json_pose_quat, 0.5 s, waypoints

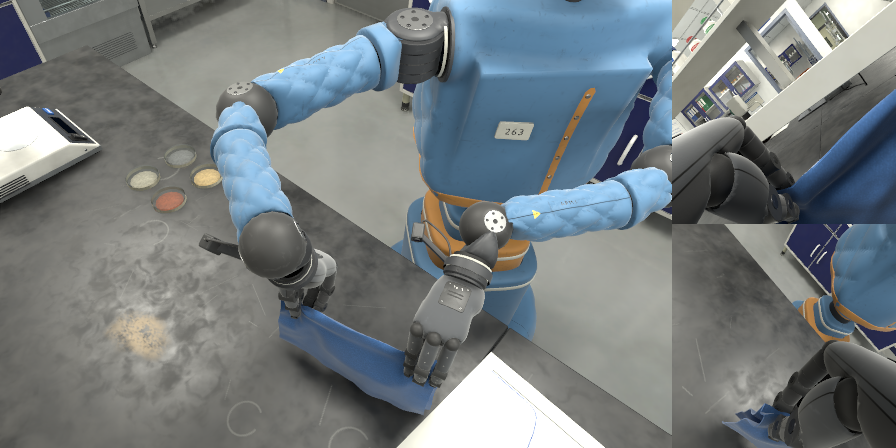R 490 -461 124, 21 -12 -97, -84 48 -25, 0, tips 16 40 124, 24 51 125, 6 50 125, -13 48 121. L 594 -301 116, 43 -26 -87, -75 43 -50, 0, tips 13 -37 125, 23 -47 124, 6 -50 126, -13 -47 121. Camera 870 -415 738, -66 2 -75, 4 100 -1
{"right": {"position": [0.490, -0.461, 0.124], "rotation": [0.061, -0.497, 0.859, -0.108], "gripper": 0.000, "thumb": [0.016, 0.040, 0.124], "index": [0.024, 0.051, 0.125], "middle": [0.006, 0.050, 0.125], "ring": [-0.013, 0.048, 0.121]}, "left": {"position": [0.594, -0.301, 0.116], "rotation": [0.127, -0.482, 0.837, -0.225], "gripper": 0.000, "thumb": [0.013, -0.037, 0.125], "index": [0.023, -0.047, 0.124], "middle": [0.006, -0.050, 0.126], "ring": [-0.013, -0.047, 0.121]}}

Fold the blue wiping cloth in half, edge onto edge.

{"right": {"thumb": [0.023, 0.079, 0.103], "index": [0.022, 0.030, 0.114], "middle": [0.006, 0.036, 0.118]}, "left": {"position": [0.594, -0.301, 0.115], "thumb": [0.023, -0.080, 0.102], "index": [0.022, -0.028, 0.114], "middle": [0.006, -0.036, 0.118], "ring": [-0.013, -0.048, 0.121]}}
